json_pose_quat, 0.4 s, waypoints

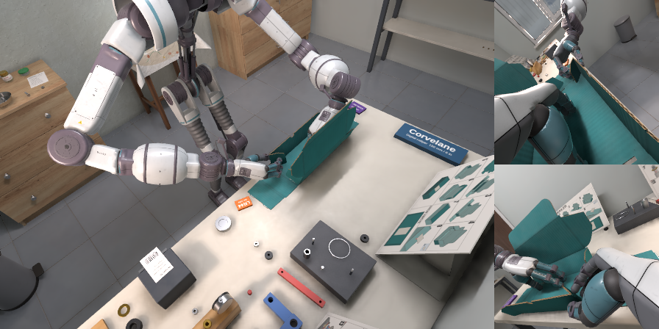R 548 -130 39, 3 91 -40, 100 -4 1, 18, tips 22 40 153, 30 76 154, 6 80 154. L 640 49 20, 15 -4 -99, 8 100 -3, 114, tips 19 8 153, 28 -123 154, 6 -128 154. Base. Camera 1032 -675 907, -49 41 -77, 73 67 -10
{"right": {"position": [0.548, -0.130, 0.039], "rotation": [0.378, -0.601, -0.583, -0.395], "gripper": 0.018, "thumb": [0.022, 0.040, 0.153], "index": [0.030, 0.076, 0.154], "middle": [0.006, 0.080, 0.154]}, "left": {"position": [0.640, 0.049, 0.020], "rotation": [0.075, 0.039, 0.996, -0.017], "gripper": 0.114, "thumb": [0.019, 0.008, 0.153], "index": [0.028, -0.123, 0.154], "middle": [0.006, -0.128, 0.154]}, "base": [0.000, 0.000, 0.000]}

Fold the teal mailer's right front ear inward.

{"right": {"position": [0.552, -0.167, 0.042], "rotation": [0.376, -0.604, -0.584, -0.391], "gripper": 0.022, "thumb": [0.022, 0.038, 0.152], "index": [0.030, 0.079, 0.154], "middle": [0.006, 0.084, 0.154]}, "left": {"position": [0.639, 0.050, 0.003], "rotation": [0.071, 0.040, 0.997, -0.004], "gripper": 0.112, "thumb": [0.022, 0.007, 0.153], "index": [0.030, -0.123, 0.155], "middle": [0.006, -0.127, 0.154]}}
